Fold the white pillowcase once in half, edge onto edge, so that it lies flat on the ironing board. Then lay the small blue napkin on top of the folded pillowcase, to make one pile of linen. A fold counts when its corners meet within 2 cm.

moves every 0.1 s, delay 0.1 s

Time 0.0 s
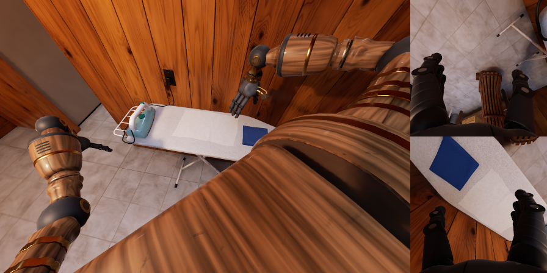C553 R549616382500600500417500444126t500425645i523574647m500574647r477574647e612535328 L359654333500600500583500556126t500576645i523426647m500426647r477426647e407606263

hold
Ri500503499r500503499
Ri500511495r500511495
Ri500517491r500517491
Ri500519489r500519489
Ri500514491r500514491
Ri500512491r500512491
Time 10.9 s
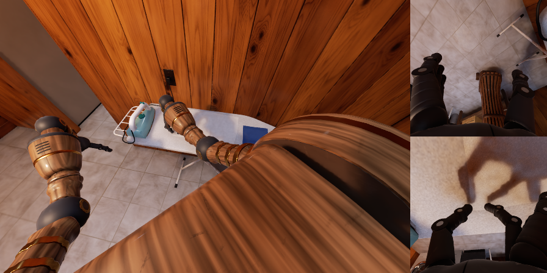C553 R452672388501600499598499478022t500479645i523603629m500519647r477600631e503613320 L359654333500600500583500556126t500576645i523426647m500426647r477426647e407606263

hold
hold
hold
hold
R500499499
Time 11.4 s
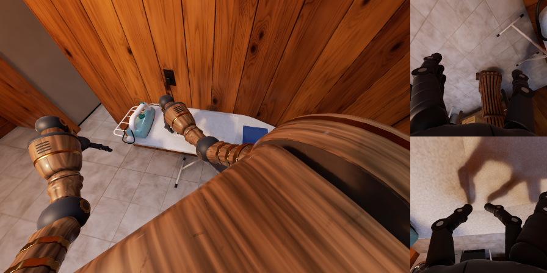C553 R452671388501600499597499478022t500479645i523603629m500519647r477600631e503613320 L359654333500600500583500556126t500576645i523426647m500426647r477426647e407606263

hold
hold
R501498499
hold
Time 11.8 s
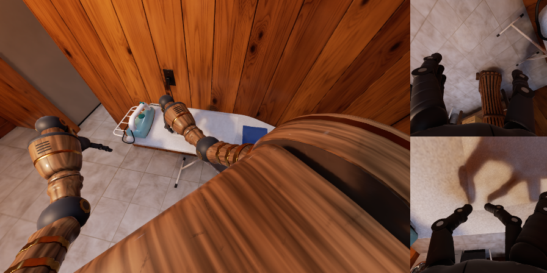C553 R452671388501600499598499478022t500479645i523603629m500519647r477600631e503613320 L359653333500600500583500556126t500576645i523426647m500426647r477426647e407606263

R499501500
R499502500
R500502500
R501502500 L501499499
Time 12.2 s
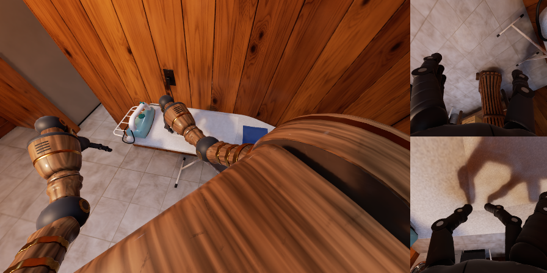C553 R452672387501600499598499478022t500479645i523603629m500519647r477600631e503613319 L359654333500600500583500556126t500576645i523426647m500426647r477426647e407606262

R502502500 L502499499
R501503500
L500500500
R500501499
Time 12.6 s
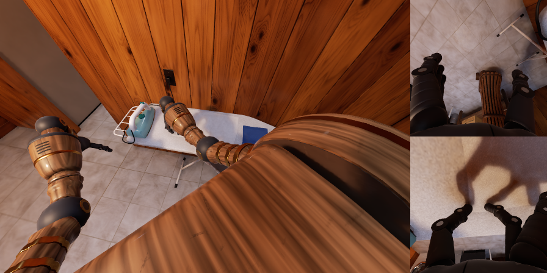C553 R452673388501600499598499478022t500479645i523603629m500519646r477600631e503613320 L359654333500600500583500556126t500576645i523426647m500426647r477426647e407606263

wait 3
R500502500
hold
hold
Rt500500501
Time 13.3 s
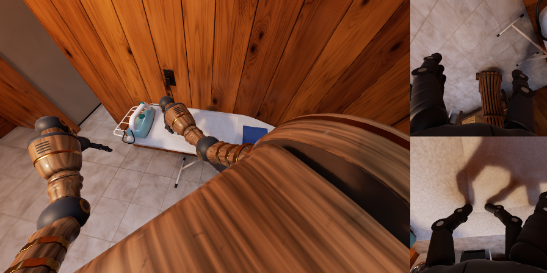C553 R452673388501600500598499478022t500479645i523603629m500519646r477600631e503613320 L359654333500600500583500556126t500576645i523426647m500426647r477426647e407606263

R500503499
hold
hold
R501503499
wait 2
Rt500505500m500495500r500502498
R503503499
R504503499t500506500m500495500
R505503499t500506500m500495500
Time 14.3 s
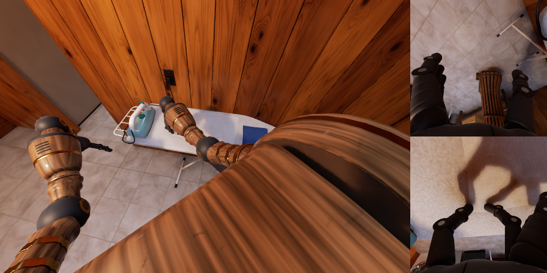C553 R452673388500600500598500478018t500481645i523603629m500517647r477600632e503614320 L359654333500600500583500556126t500576645i523426647m500426647r477426647e407606263

R505503498t500506500m500495500
R505503498t500506500m500495500
R505503499t500506500m500495500
Rt500506500m500495500
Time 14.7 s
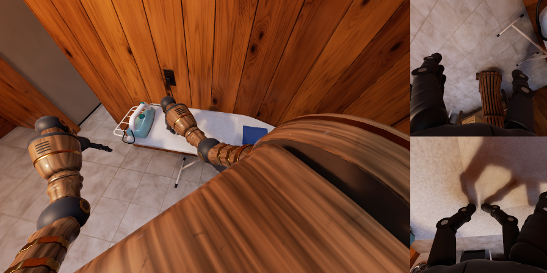C553 R453673387500600500598500478007t500487645i523603629m500512647r477600632e505615319 L359654333500600500583500556126t500576645i523426647m500426647r477426647e407606263

Rt500506500m500495500
Rt500506500m500494500
Rt500506500m500494500
R501504499t500507499m500494499
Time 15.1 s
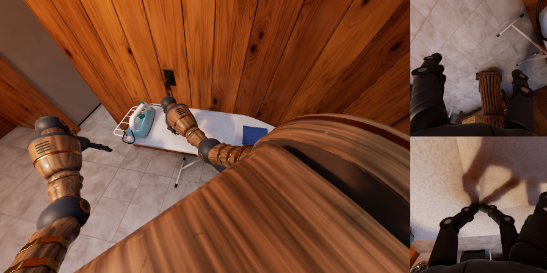C553 R454673388500600500598500478000t500492646i523603629m500507647r477600632e505615319 L359654333500600500583500556126t500576645i523426647m500426647r477426647e407606263

Rt500507497i500499501m500491496
Rt500517491i500495504m500476486r500500499
Rt500525485i500494505m500463476r500497502
R500499500500500500500t500527483i500494505m500461472r500494504 L500500501
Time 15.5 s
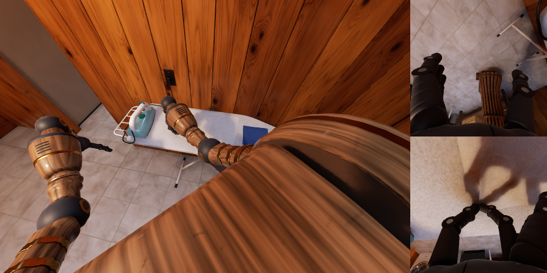C553 R454673388500600500597499478000t500494646i523602630m500506647r477599632e505615319 L359654333500600500583500556126t500576645i523426647m500426647r477426647e407606263

R507492499500500502500t500525484i500494505r500495504 L500500502
R514484497501500505500i500494505r500497502
R522475495502500509500i500493505m500461472r500499501
R528468493503500511500i500493504r500499501
